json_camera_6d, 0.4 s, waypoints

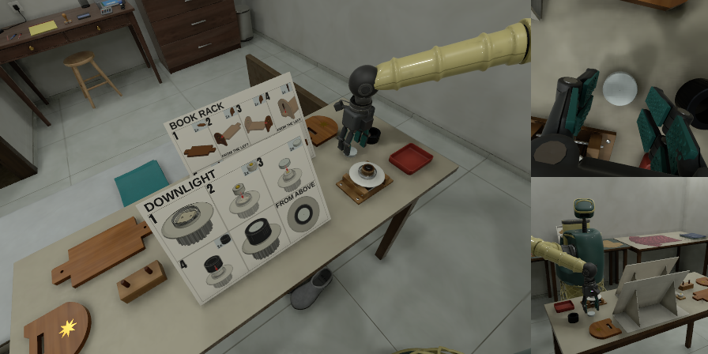R 299 -114 897, 10 65 75, 87 -42 25, 59. Camera 680, -11 -65 -75
{"arm": {"position": [0.299, -0.114, 0.897], "rotation": [-0.480, -0.633, 0.607, 0.871, -0.423, 0.248], "gripper": 0.059}}

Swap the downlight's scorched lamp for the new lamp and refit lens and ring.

{"arm": {"position": [0.296, -0.122, 0.832], "rotation": [-0.480, -0.632, 0.608, 0.871, -0.425, 0.247], "gripper": 0.059}}
